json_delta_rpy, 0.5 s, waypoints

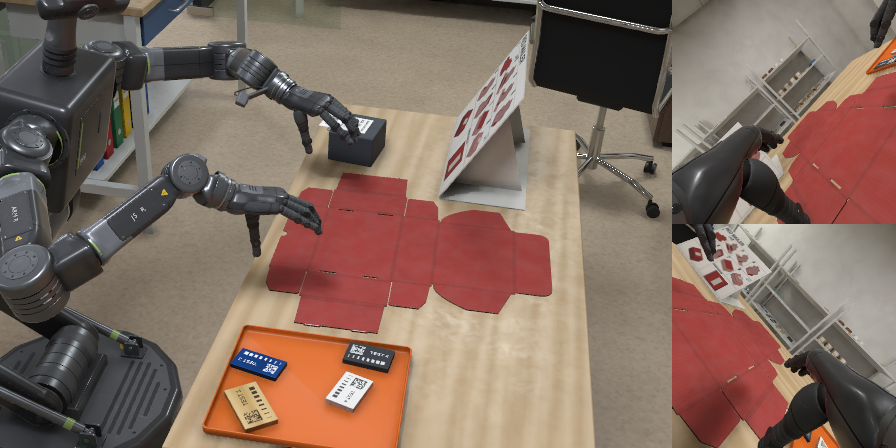R 568 -253 127, 42 3 -91, 86 30 40, 96, tips 15 -12 123, 21 106 124, 4 106 125, -13 107 122, -28 104 102. L 602 107 140, 48 -11 -87, -79 38 -48, 96, tips 15 12 123, 21 -106 124, 4 -106 125, -13 -107 122, -28 -104 102. Base. Camera 786 -1613 1017, -8 84 -53, 99 12 4

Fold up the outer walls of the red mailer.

{"right": {"position": {"x": 20.2, "y": 43.2, "z": 12.6}, "rotation": {"roll": 1.8, "pitch": -4.5, "yaw": 1.4}}, "left": {"position": {"x": -0.1, "y": 0.3, "z": 0.4}, "rotation": {"roll": 0.0, "pitch": -0.1, "yaw": 0.0}, "thumb": {"thumb_x": 0.0, "thumb_y": -0.1, "thumb_z": 0.0}, "index": {"index_x": 0.0, "index_y": 0.1, "index_z": 0.0}, "middle": {"middle_x": 0.0, "middle_y": 0.1, "middle_z": 0.0}, "little": {"little_x": 0.0, "little_y": 0.1, "little_z": 0.0}}}
